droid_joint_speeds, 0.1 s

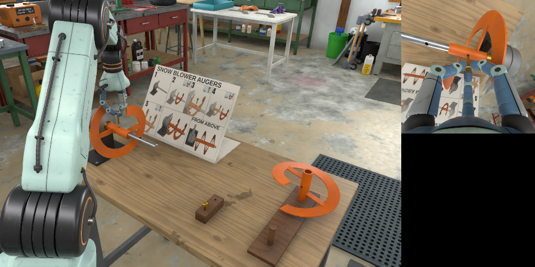R joints -48 32 77 -6 64 -33, 384 432 212, 1 4 -100, 12 99 4, 9, tips 0 -12 146, 11 6 145, -11 6 146. Torso joints 255. Base. Camera -154 -451 694, 64 59 -49, 68 -73 2

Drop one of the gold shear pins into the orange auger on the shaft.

[0.00, 0.02, 0.03, 0.00, -0.05, 0.01, 1.00, 0.000, 0.000, 0.000, 0.000, 0.000, 0.000, -0.002, 0.008, 0.011, 0.000, 0.000, 0.000, 0.00]
